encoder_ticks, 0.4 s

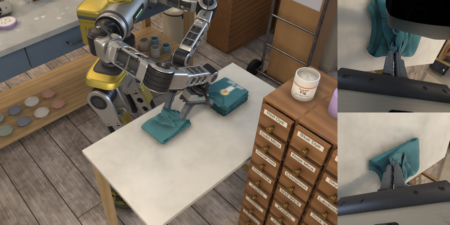R joints 90 31 -117 97 -80 91 98, 352 -199 73, -38 -34 -86, -46 -74 49, 4. L joints 79 3 -107 101 -100 46 -110, 274 -155 72, -15 -47 -87, -45 -75 48, 4. Torso joints 438. Base. Camera 643 -1244 1139, -23 68 -70, 95 30 -2
3077,2395,711,3156,1134,3081,3167,4,2949,2081,834,3198,908,2572,795,4,438,0,0,2048

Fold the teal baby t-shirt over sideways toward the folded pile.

3042,2364,700,3107,1122,3073,3158,6,2910,2098,817,3177,898,2533,756,6,438,0,0,2048
